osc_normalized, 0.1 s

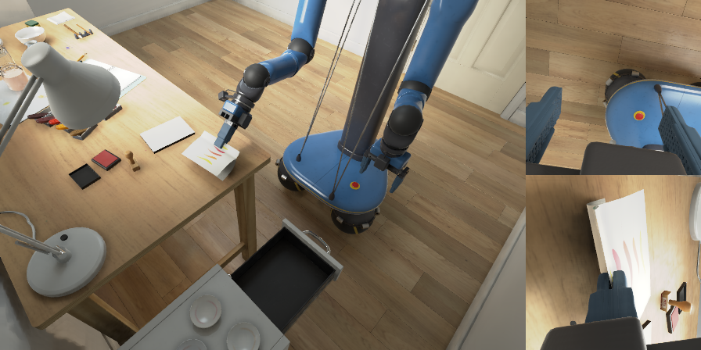R 672 -79 288, 78 9 -62, 62 7 78, 2. L 385 308 217, 0 0 -100, 0 -100 0, 94. Camera 1037 473 924, -45 -46 -77, -71 70 0

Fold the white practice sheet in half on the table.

[-0.061, -0.007, -0.049, -0.008, 0.114, -0.001, 0.90, 0.000, 0.000, 0.000, 0.000, 0.000, 0.000, -1.00]
